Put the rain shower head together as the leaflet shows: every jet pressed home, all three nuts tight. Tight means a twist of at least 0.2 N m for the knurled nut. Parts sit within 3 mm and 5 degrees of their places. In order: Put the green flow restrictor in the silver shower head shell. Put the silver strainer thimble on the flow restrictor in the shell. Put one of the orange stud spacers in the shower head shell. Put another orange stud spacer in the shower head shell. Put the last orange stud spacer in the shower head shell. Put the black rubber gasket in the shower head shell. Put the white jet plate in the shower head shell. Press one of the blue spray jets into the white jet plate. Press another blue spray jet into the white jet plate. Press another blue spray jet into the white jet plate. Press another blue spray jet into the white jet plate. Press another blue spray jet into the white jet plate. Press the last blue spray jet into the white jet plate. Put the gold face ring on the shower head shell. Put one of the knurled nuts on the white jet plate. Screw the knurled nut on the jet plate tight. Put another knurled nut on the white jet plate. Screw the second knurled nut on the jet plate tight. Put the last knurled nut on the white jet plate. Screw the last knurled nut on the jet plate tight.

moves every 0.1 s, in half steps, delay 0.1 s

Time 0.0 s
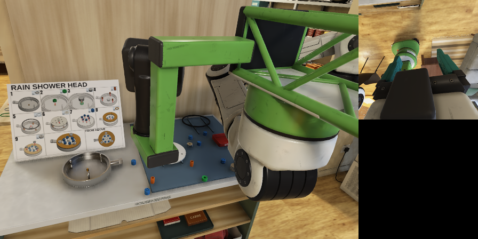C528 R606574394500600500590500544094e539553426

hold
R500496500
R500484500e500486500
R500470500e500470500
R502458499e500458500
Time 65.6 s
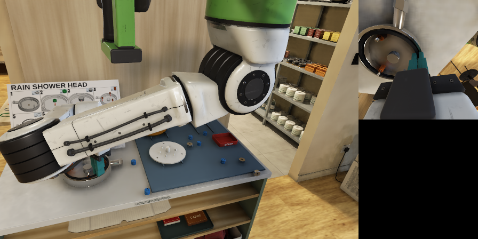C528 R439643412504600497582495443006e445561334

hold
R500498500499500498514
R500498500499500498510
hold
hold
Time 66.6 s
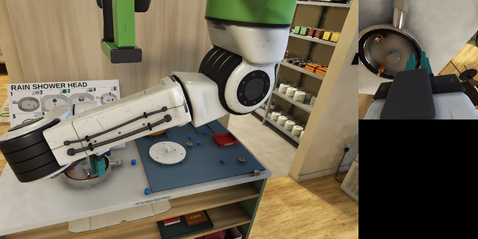C528 R439643412505600496582494443016e445561335

R510442505e489464496
R531434523501500502500e488468511
R559446544e486480533
R580464558501500502500
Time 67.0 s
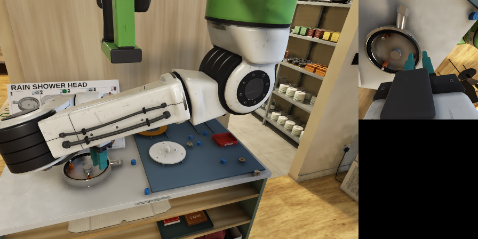C528 R444632415504600497582495443032e442555337

R586482565
R589494568501500502500
R590498567501500502500
R589498566503500503500e501516587
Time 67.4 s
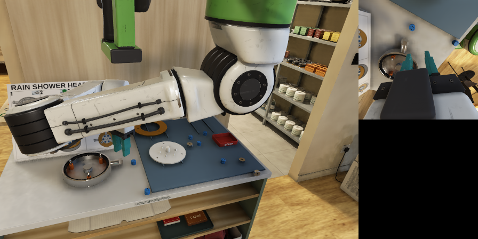C528 R462629429503600498582497443034e441558353

R589500566e505512594
R590500567501500502500e512514599
R590500567501500502500e519516598
R586502563e525516595
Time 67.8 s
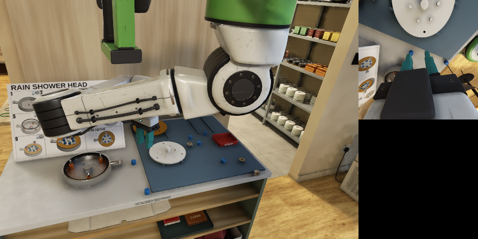C528 R481629443501600499582499443034e443561374

R580506558501500502500
R563512548
R545516533
R523512517
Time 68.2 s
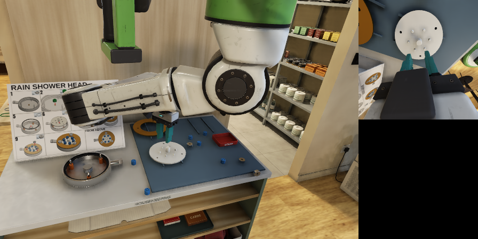C528 R496631455500600499582500443034e448565389

hold
hold
hold
hold
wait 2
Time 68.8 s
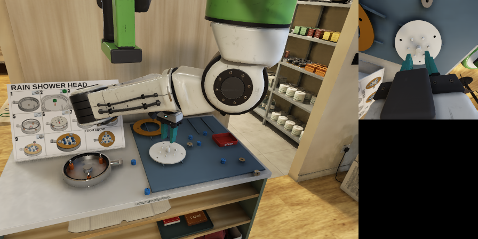C528 R498632456500600500582500443034e449565390

hold
R499518498
R499536498
R502544499503500500500
R502542499
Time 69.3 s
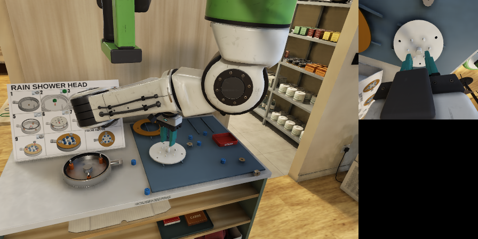C528 R498638456500600500582500443034e450568389

R500536500
R500528500
R502514499
Re500494506
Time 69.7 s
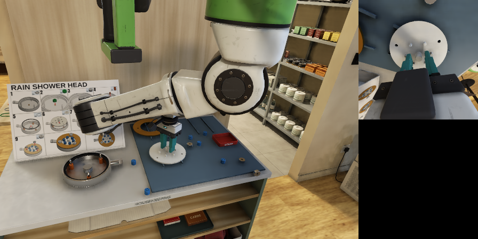C528 R498644456500600501582500443034e451572388

hold
hold
R500500500500500500475
hold
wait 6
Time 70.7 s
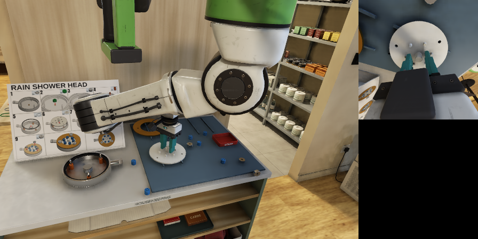C528 R498644456500600501582501443034e451570389

hold
hold
hold
hold
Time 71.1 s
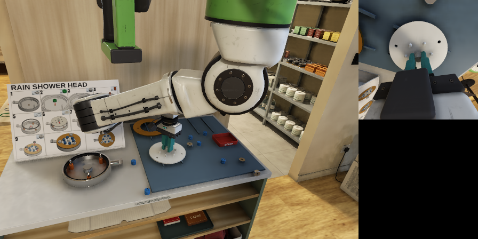C528 R498644456500600501582501443017e451570389

R500494500
R500472500
R495448497
R474438488500490500500
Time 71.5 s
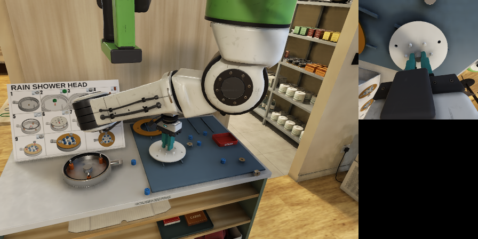C528 R498638456500600501582501443017e450568389

R453446480499480498500
R445462476499470498500
R444480475500466500500
R444490475500466500500
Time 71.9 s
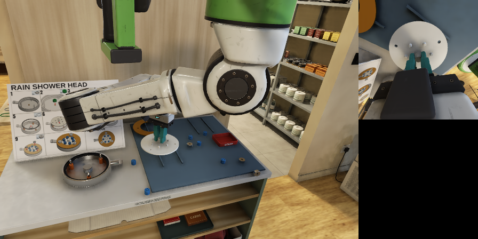C528 R488631452500600500590500457017e446565382

R442496473498466501500e488496452
R442498476498464501500e489496454
R442498476500464500500e492498454
R442500476500466500500e495500454
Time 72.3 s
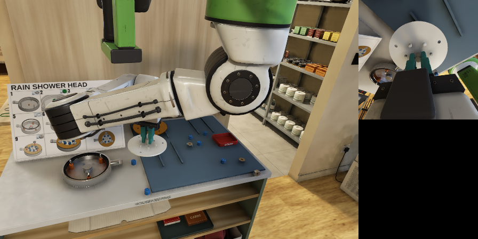C528 R475630446500600500599500485017e443565369

R442500476500466500500e496500456
R444498475500464500500e497502457
R444498475500464500500e498502462
R444498475498466501500e498500462
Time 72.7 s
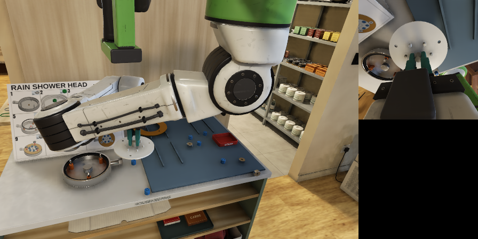C528 R462630440500600500599500511017e443565360

R441498475498466501500e500500463
R442500476501464502500e501500465
R442500476501464502500
R441502475500468500500
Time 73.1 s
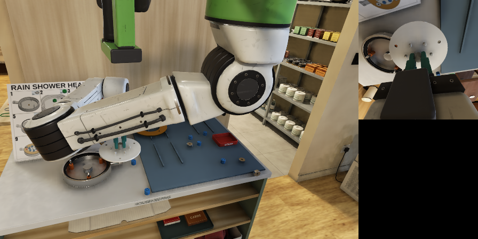C528 R450630435499600500593501536017e443565353

R438504472500470500500
R448510477500480500500
R460516482
R478512490
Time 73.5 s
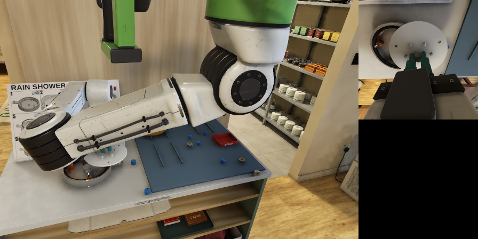C528 R439632430500600500587500550017e444566348

hold
hold
R500498500
R496498498
R477498488
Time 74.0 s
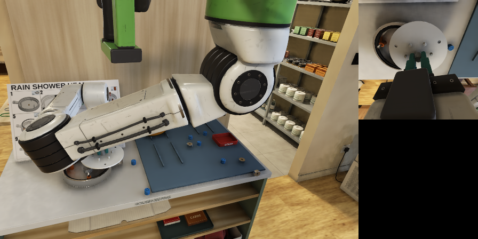C528 R438633430499600500587500549017e444566347

R456496474500498500500e497488481
R446496468e497486476
R447498469e499490480
R463502479e499494487
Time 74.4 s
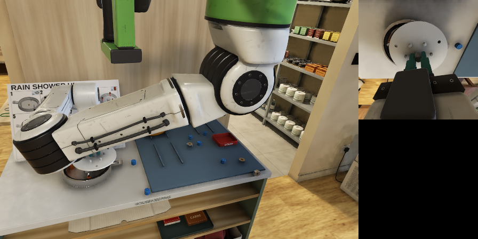C528 R428633424500600500587500550017e444564343

R481504490
R495506497
R499508498
R500508500
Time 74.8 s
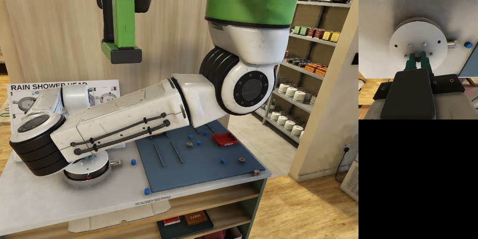C528 R425634422500600500587500550017e444564342

R500508500
R500508500
R502510499
R502514499
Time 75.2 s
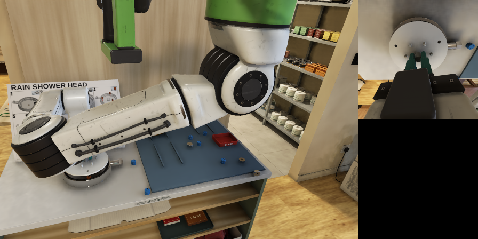C528 R424636422499600500587500550017e445566343

R500514500
R500514500
R501512502
R500516500
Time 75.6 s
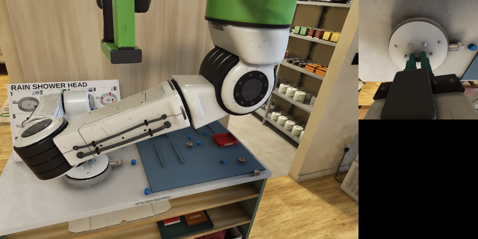C528 R425638422499600500587500550017e445567343

R501516502
hold
R500500500
R500500500
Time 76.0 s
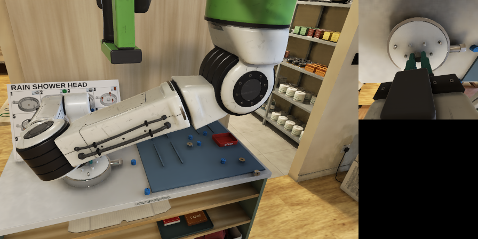C528 R425641422500600500587501550017e445568343

hold
R500500500501500502517
hold
hold
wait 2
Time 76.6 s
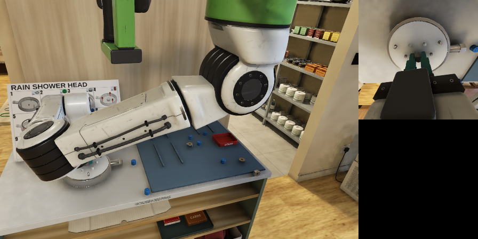C528 R425641422500600500587501550022e445568343

hold
hold
hold
R500496500
R500472500
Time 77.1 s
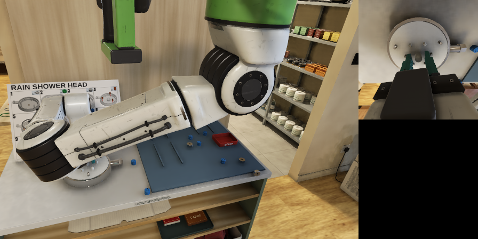C528 R425641422499600500587501550034e445568343

R507448502
R539450514500504500500e491478502
R572468528499508498500e493488514
R592484536499510498500e495500525
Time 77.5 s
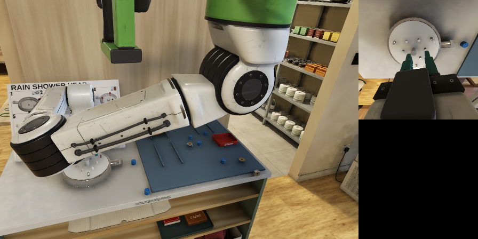C528 R432632425499600500588501548034e444564344

R599494538500512500500e499508533
R601500540500514500500e502514538
R599502538499514498500e503516546
R591518535500512497500e505522546
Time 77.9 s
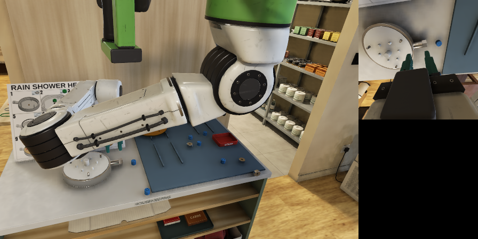C528 R453631434499600500592501539034e444567352

R577532528502510499500
R551542519500506500500
R525542510500504500500
R508528503
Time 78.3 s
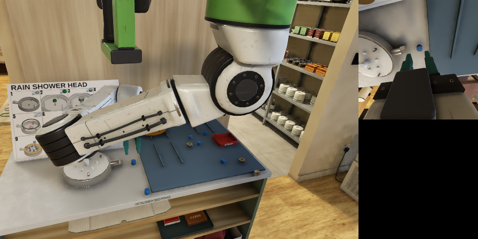C528 R464638438500600500594500535034e445571357

R503510500
hold
hold
R499522498
R498544501
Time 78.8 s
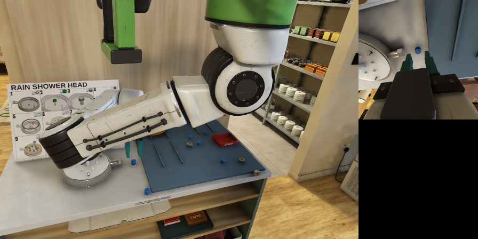C528 R465641438500600500594500534034e446573358

R500548500
R500536500
R500520500
hold
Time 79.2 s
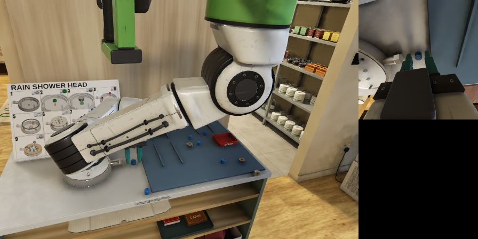C528 R465650438500600500594500534034e449578358

R500500500
hold
R500500500500500500475
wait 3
R500498500
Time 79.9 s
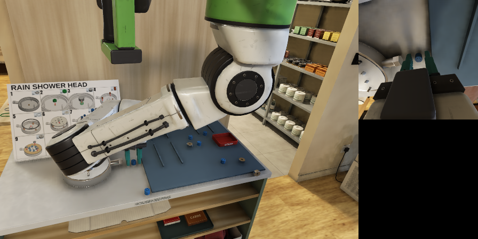C528 R465650438500600500594500534033e449578358

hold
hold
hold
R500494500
